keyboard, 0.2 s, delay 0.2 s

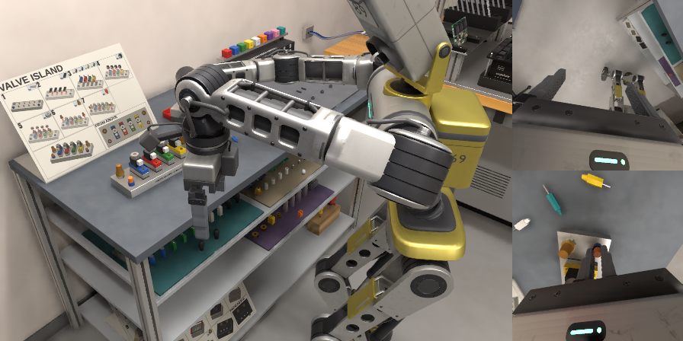R -186 749 1176, 0 100 0, 94 0 -35, 13. L -71 488 574, 0 100 0, 16 0 99, 110. Base. Camera 805, 0 59 81, 100 -1 0

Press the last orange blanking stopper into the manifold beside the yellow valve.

R> f5 x4
